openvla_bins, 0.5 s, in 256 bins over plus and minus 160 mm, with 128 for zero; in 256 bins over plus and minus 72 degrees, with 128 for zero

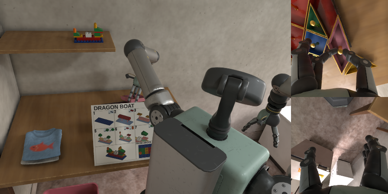R 553 184 1099, -8 83 55, -66 -46 60, 126, tips 0 -75 145, 23 74 147, 0 74 147, -23 74 147. L -72 -18 1515, -31 77 55, 15 -53 83, 10, tips 0 17 144, 23 -78 145, 0 -11 146, -23 -83 143. Base. Camera 929, 8 -83 -55

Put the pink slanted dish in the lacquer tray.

128 128 128 128 128 128 255 128 128 128 128 128 128 128 128 128 128 128 128 47 133 102 128 127 127 0 128 128 128 128 128 128 128 128 128 128 128 128 128 128 128
